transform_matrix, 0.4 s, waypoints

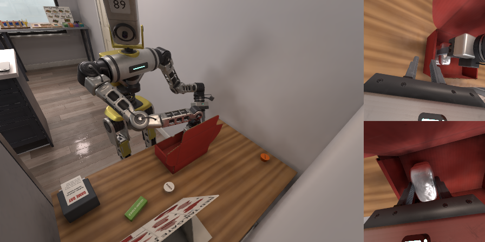R 436 96 864, 3 -1 -100, -17 -99 0, 51. L 402 221 934, 49 -34 -81, -23 -94 25, 30. Base. Camera 806 -519 1567, -47 63 -61, 76 65 8
right matrix: 0.986 -0.165 0.034 0.436 -0.165 -0.986 -0.008 0.096 0.034 0.002 -0.999 0.864; gripper: 0.051
left matrix: 0.843 -0.232 0.486 0.402 -0.065 -0.940 -0.335 0.221 0.534 0.251 -0.807 0.934; gripper: 0.030
base: 0.000 0.000 0.000

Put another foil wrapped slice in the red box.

right matrix: 0.986 -0.164 0.036 0.436 -0.164 -0.986 -0.005 0.096 0.036 -0.001 -0.999 0.843; gripper: 0.045
left matrix: 0.843 -0.232 0.486 0.402 -0.065 -0.940 -0.336 0.221 0.534 0.252 -0.807 0.934
